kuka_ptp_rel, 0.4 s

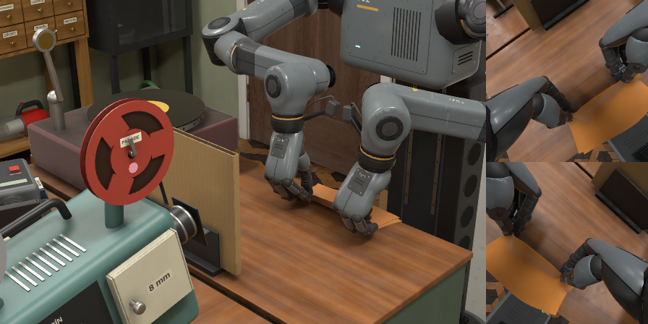R joints 67 26 -67 97 68 -89 78, 488 89 888, -54 4 -84, 84 7 -54, 0, tips 17 41 124, 24 53 126, 6 50 125, -13 48 121. L joints 28 58 -27 113 71 -94 43, 495 228 889, -56 -14 -82, -83 11 55, 0, tips 13 -40 124, 24 -49 125, 6 -51 126, -13 -48 121. Torso joints 627. Camera 1504 980 1584, -63 -66 -42, -72 70 -2

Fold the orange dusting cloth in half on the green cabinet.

R: PTP_REL {A1 2.58, A2 -3.82, A3 0.61, A4 -12.40, A5 1.18, A6 2.10, A7 -7.67}
L: PTP_REL {A1 7.68, A2 -4.83, A3 -3.71, A4 -11.71, A5 -1.23, A6 0.18, A7 -4.29}
L: GRIP(0.4)
